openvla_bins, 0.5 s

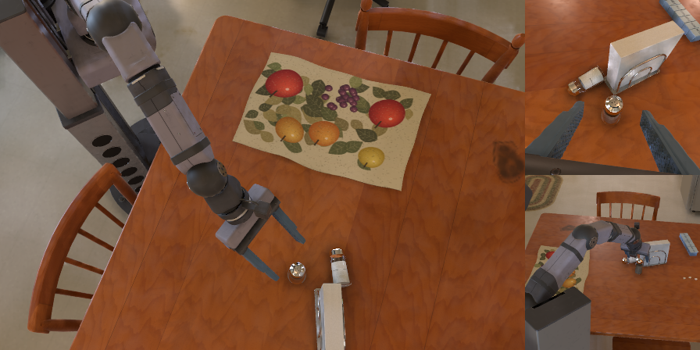R 48 169 1053, 53 60 59, -60 77 -25, 84. Camera 1166, -5 -34 -94

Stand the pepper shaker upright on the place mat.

147 159 170 128 129 130 167
